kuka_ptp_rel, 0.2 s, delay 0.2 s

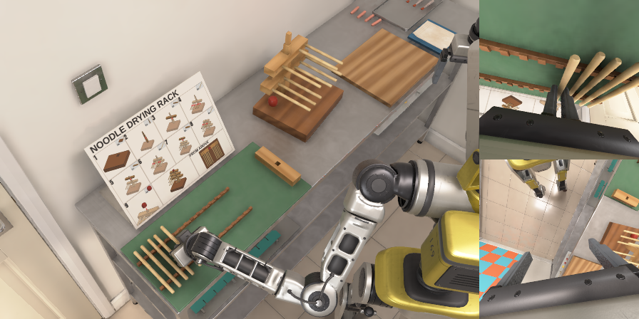R joints 117 4 -68 81 -64 115 -92, 340 29 445, 0 0 -100, 0 100 0, 110. L joints -45 12 87 95 59 -67 -22, -27 685 43, 33 47 -82, -82 57 0, 9. Torso joints 477. Base. Camera -570 427 1253, 58 10 -81, 17 -99 0

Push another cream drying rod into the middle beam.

R: PTP_REL {A1 0.03, A2 -0.04, A3 0.01, A4 0.01, A5 0.02, A6 0.00, A7 0.06}
L: PTP_REL {A1 1.57, A2 -0.76, A3 -1.16, A4 7.28, A5 -0.37, A6 -3.32, A7 8.01}
L: GRIP(0.0)
